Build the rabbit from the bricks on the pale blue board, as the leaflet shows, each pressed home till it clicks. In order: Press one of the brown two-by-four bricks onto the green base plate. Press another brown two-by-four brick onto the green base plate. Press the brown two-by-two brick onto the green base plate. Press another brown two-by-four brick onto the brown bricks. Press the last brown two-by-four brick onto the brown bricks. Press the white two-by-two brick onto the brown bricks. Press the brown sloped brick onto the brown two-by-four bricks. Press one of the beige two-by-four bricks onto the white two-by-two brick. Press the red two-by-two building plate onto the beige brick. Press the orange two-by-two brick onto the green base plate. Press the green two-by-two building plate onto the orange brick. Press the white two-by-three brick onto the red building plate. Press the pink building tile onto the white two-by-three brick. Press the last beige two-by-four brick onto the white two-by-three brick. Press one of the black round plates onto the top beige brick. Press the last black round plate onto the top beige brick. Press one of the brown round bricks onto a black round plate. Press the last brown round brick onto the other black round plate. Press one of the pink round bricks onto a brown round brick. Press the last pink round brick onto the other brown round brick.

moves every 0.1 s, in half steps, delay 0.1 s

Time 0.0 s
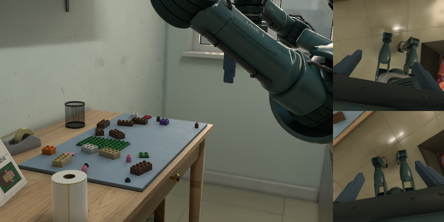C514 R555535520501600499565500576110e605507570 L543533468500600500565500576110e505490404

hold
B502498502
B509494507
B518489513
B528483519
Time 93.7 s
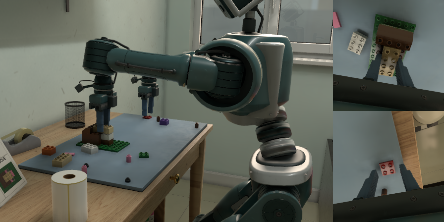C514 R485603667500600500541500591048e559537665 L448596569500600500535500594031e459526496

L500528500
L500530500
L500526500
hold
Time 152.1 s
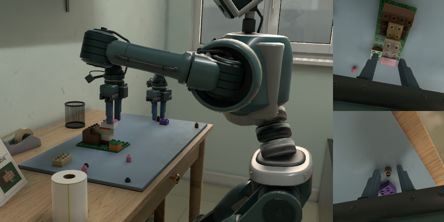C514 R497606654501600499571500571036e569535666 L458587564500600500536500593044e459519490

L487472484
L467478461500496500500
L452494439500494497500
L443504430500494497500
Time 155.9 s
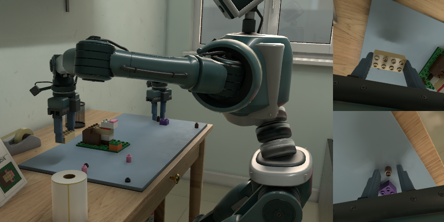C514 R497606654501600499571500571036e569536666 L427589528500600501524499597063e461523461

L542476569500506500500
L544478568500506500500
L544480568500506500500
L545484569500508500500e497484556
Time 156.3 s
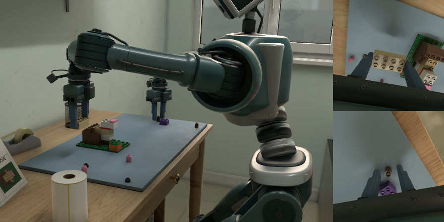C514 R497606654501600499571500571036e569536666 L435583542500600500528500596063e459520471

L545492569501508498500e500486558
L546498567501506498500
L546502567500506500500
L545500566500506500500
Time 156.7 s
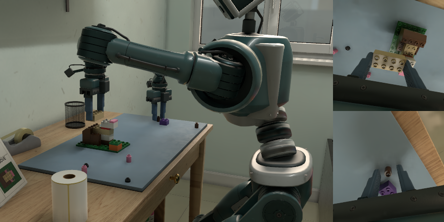C514 R497606654501600499571500571036e569536666 L445581557500600500533500594063e459517483

L530510546501504498500
L516516525501502498500
L504512508
L500504503
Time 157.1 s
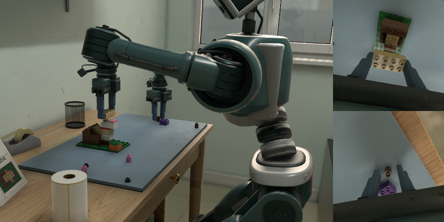C514 R497606654501600499571500571036e569536666 L451582566501600500536500593063e459518492

hold
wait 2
L501502498
hold
L501502498
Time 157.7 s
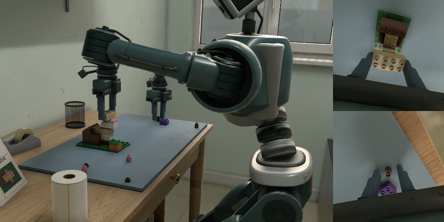C514 R497606654501600499571500571036e569536666 L452584567501600500536500593063e459519493

L501502498
L501502498
L500502497
hold
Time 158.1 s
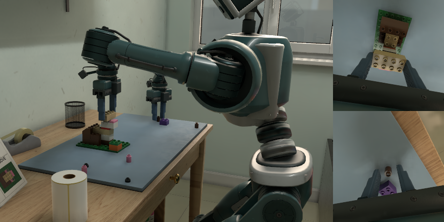C514 R497606654501600499571500571036e569536666 L452584567501600500536500593063e459519492

L500502500
hold
L500500500499500502500
hold
hold
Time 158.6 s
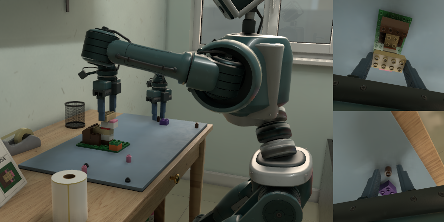C514 R497606654501600499571500571036e569536666 L452584567501600500536500593063e459519492

L502500501
hold
L502502501
L500504500
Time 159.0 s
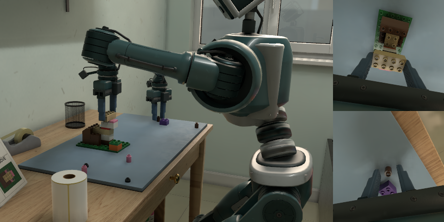C514 R497606654501600499571500571036e569536666 L452584567500600499536500593063e459519493

L500506497
hold
L500502500
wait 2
L500506500
L500510500
L500512500
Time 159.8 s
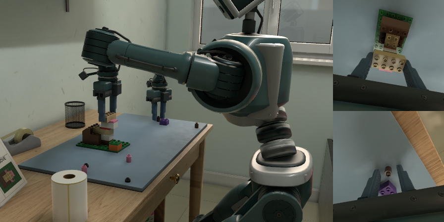C514 R497605654501600499571500571036e569536666 L452585566500600500536500593063e459519492

L500516500
L500520500
L500518500
hold
hold
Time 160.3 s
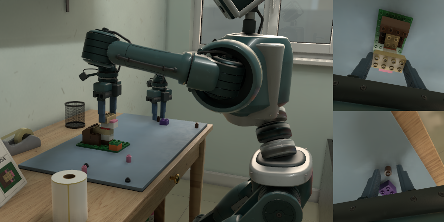C514 R497605654501600499571500571036e569536666 L452586567500600500536500593063e459520492

L500512500
L501504498
L501500498
L500496500
L500494500
hold
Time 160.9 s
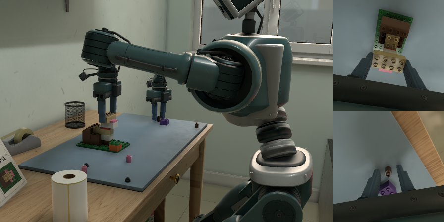C514 R497606654501600499571500571036e569536666 L452586566500600500536500593063e459520492

hold
hold
L500500500
L500502500500500500514
L500502500500500500513
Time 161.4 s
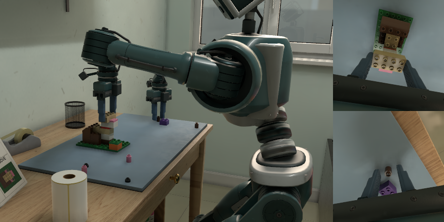C514 R497606654501600499571500571036e569536666 L452585566500600499536500593063e459519492

hold
L502502501
hold
hold
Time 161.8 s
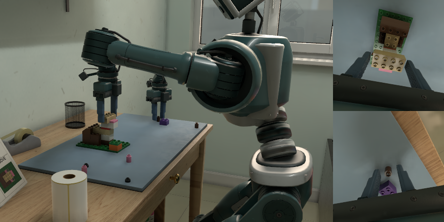C514 R497606654501600499571500571036e569536666 L452586567500600499536500593076e459520493

hold
hold
hold
L498500499
L498502499
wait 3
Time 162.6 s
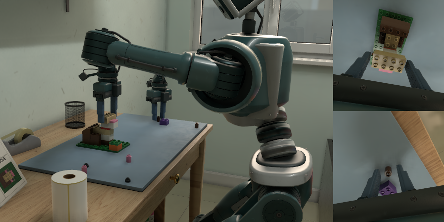C514 R497606654501600499571500571036e569536666 L452586566500600499536500593076e459520492

L500478500
L501458496500498500460
L497460475500488500460
L492476453500478500461
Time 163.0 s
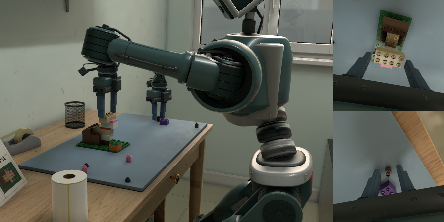C514 R497606654501600499571500571036e569536666 L452580566500600500535500594068e459518492

L487492436500472500500
L485502429500468500500e501490434
L486510430500468500500
L488516434499468502500
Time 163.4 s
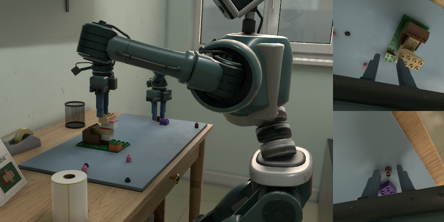C514 R497605654501600499571500571036e569536666 L450579552500600500514500599034e459515479

L488526434499468502500
L488534432500468500500
L489542433500468500500
L488544434500470500500
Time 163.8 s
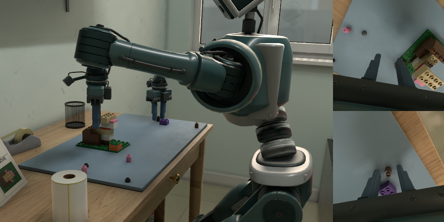C514 R497606654501600499571500571036e569536666 L447585537499600500490500599034e461517466

L488546437500470500500
L487548439500468500500
L489550443500470500500e513516457
L493552448500474500500
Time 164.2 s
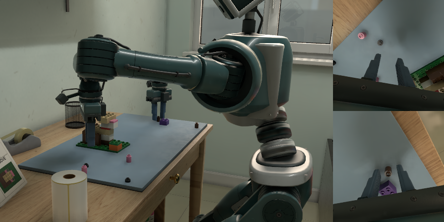C514 R497606654501600499571500571036e569536666 L445595523499600500467500594034e463522454

L495548468500484500500
L499540489
L500524497
L500508500
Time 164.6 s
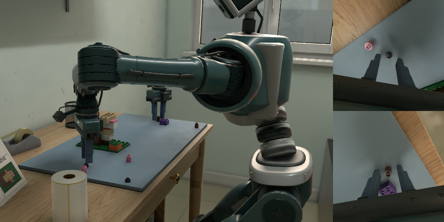C514 R497606654501600499571500571036e569536666 L444604517500600500458500591034e465526449

hold
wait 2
L500502500
L500508500
L500512503
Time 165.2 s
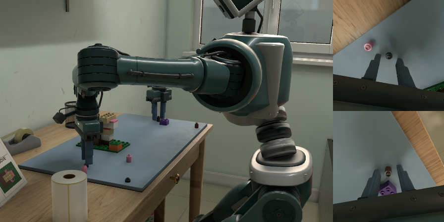C514 R497606654501600499571500571036e569535666 L444605517499600500458500591034e465526449

L500514503
L502514501
L501516498
L500512500
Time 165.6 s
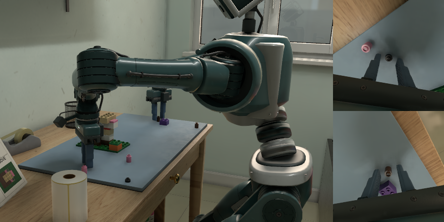C514 R497606654501600499571500571036e569535666 L444608518500600500458500591034e464528450

L500508500
hold
L502506501501500498500
hold
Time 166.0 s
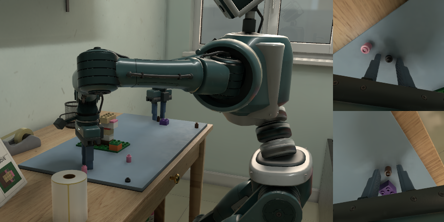C514 R497606654501600499571500571036e569535666 L444609517499600500458500591033e464528450

hold
L500506500500500500466
hold
hold
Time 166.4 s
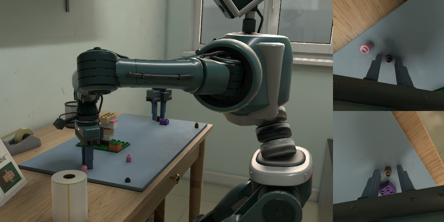C514 R497606654501600499571500571036e569535666 L444609518500600500458500591025e464528450

L500506500
hold
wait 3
L500488500
L502466501
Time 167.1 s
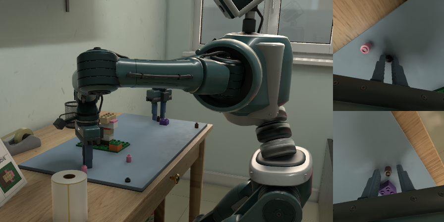C514 R497606654501600499571500571036e569536666 L444609518500600500458500591015e464528450

L500436503
L502422501
L501418508e506460499
L505424517
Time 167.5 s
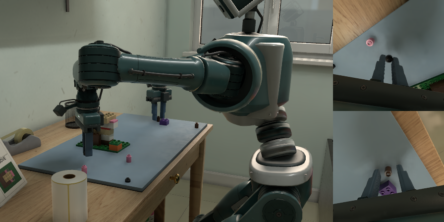C514 R497606654501600499571500571036e569536666 L444598518500600501458499591015e465524448

L510438539
L515454558
L518464568
L518472570
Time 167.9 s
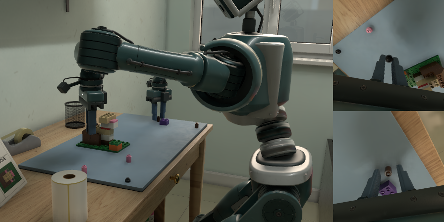C514 R497606654501600499571500571036e569535666 L446585524500600500458500591015e464517454

L517478575
L519484576e489482573
L519488579
L519490579
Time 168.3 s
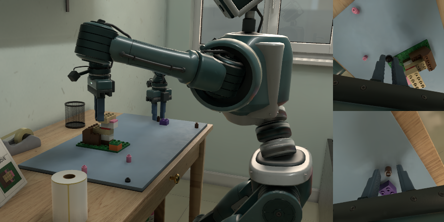C514 R497606654501600499571500571036e569535666 L450579541500600500458500591015e461514468

L520494582
L520500582
L520502582
L519504576
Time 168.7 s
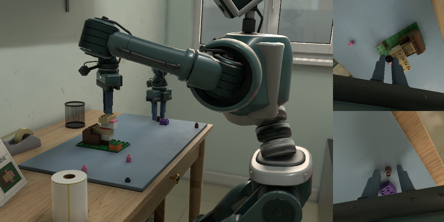C514 R497606654501600499571500571036e569535666 L454578559500600500458500591015e460513485

L515510552
L509516527
L504514511
hold
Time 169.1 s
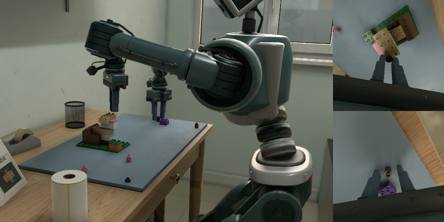C514 R497606654501600499571500571036e569535666 L458580571500600500458500591015e461515497

hold
hold
L497502498
L497504498
L500506497
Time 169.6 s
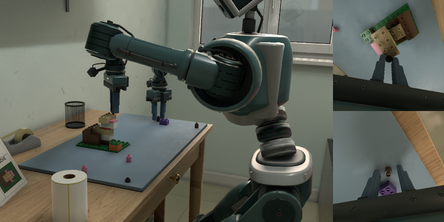C514 R497606654501600499571500571036e569535666 L458580571500600500458500591015e461515497

hold
L498502499
L498504499
hold
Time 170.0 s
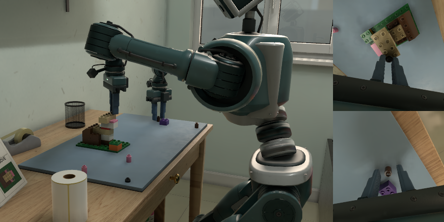C514 R497606654501600499571500571036e569535666 L458581571500600501458499591015e461515497

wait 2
L500504500
L500508500
L500512500
L500512500
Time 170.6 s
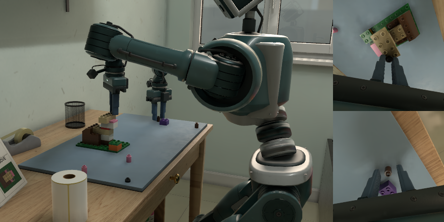C514 R497606654501600499571500571036e569535666 L458582571500600501458499591015e461516497

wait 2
L500506500
L500502500
L500500500
L500498500
hold
L500496500
hold
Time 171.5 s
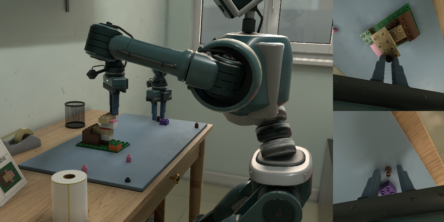C514 R497606654501600499571500571036e569535666 L458582571500600500458500591015e461516497

hold
hold
L500502500
L500504500500500500515
L500504500500500500510
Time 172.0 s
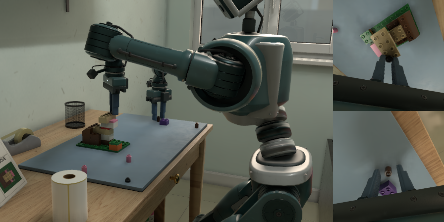C514 R497606654501600499571500571036e569535666 L457582571500600500458500591015e461516497

hold
hold
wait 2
L500486497500502500500e502486497
L500474490500506500509
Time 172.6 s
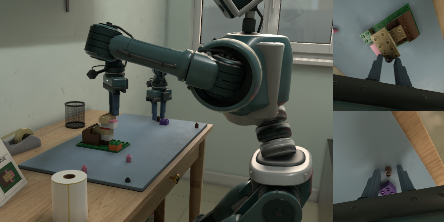C514 R497606654501600499571500571036e569535666 L457582571500600500458500591025e461516497

L504480472500518500500
L509496456500530500500
L510504449500534500500
L511504447500534500500
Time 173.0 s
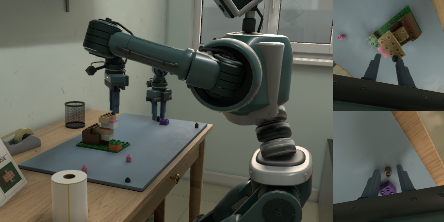C514 R497606654501600499571500571036e569535666 L458579567500600500467500594034e460514491

L510504449500534500500
L510504449498534499500
L512508449498534499500
L514510447500534500500
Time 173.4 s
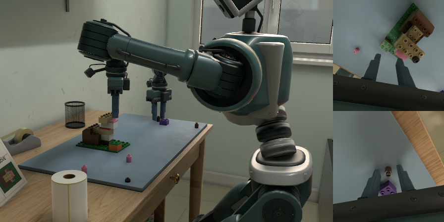C514 R497606654501600499571500571036e569535666 L460580556500600501492499600034e459514480

L515514443500534500500
L517516437498534499500
L516520434498534499500e510508439
L518524432498536499500e514508437
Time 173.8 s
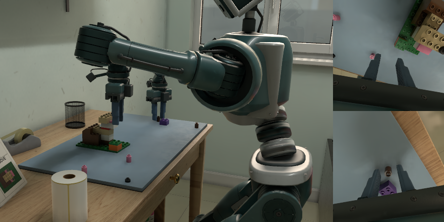C514 R497606654501600499571500571036e569535666 L464582542500600501521499598034e460517468

L518524432500536500500
L516524434500534500500
L516522434500534500500
L516522434497534500500
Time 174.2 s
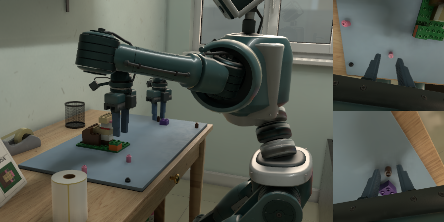C514 R497606654501600499571500571036e569536666 L467587530500600501543499590034e464519454

L516522434497534500500
L518522432500534500500
L516522434500534500500
L515520436498534499500
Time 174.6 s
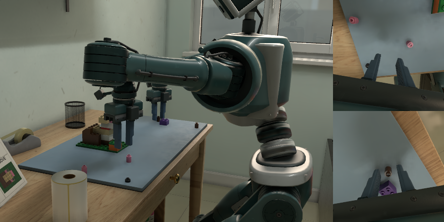C514 R497606654501600499571500571036e569536666 L471592514500600500567500574034e471524439

L517522437498534499500
L517526437500534500500e554516441
L517530440500532500500
L514532447500530500500
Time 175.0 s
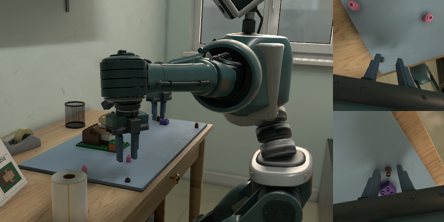C514 R497606654501600499571500571036e569536666 L475597500500600500584500555034e481528426

L510538465497518500500
L504538485
L500524497500500500500
hold
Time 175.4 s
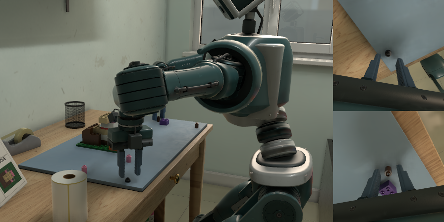C514 R497606654501600499571500571036e569536666 L478605493500600500591500542034e488532420

L500500500500500500500
hold
hold
L499502502
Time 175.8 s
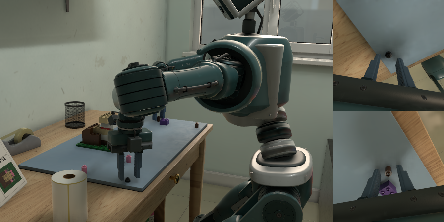C514 R497606654501600499571500571036e569536666 L477606493500600500591500542034e488532420

L498506503
L496512502
L497514500
L500512500
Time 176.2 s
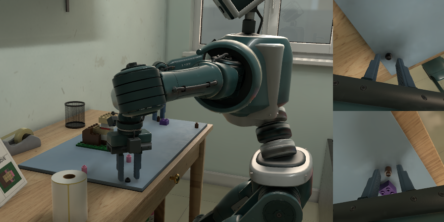C514 R497606654501600499571500571036e569536666 L477607493500600500591500542034e487532420

L500508500
hold
hold
hold
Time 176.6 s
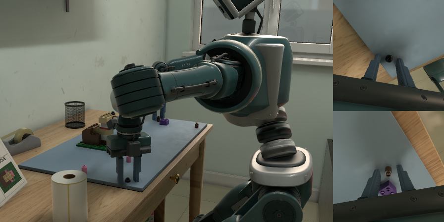C514 R497606654501600499571500571036e569536666 L477609493500600500591500542034e487533421

L499500502500500500466
hold
L500500500
hold
hold
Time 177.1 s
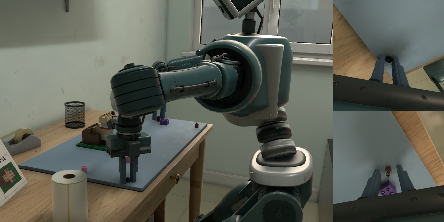C514 R497606654501600499571500571036e569536666 L477609493500600500591500542015e487533421

hold
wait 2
L500480500
L500456500
L498434499
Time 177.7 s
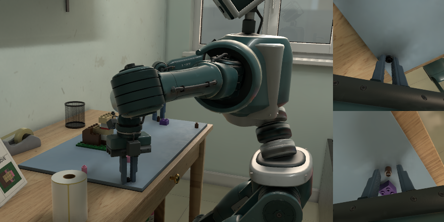C514 R497606654501600499571500571036e569536666 L477608493500600500591500542015e487532421

L500420500
L497418510
L489424527e475466521
L479446549e450458544
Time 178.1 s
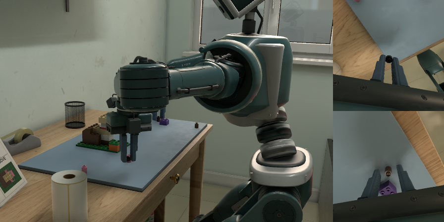C514 R497606654501600499571500571036e569536666 L477594493500600500591500542015e489529419

L469468568e435460566
L465482577
L462484577
L462484580
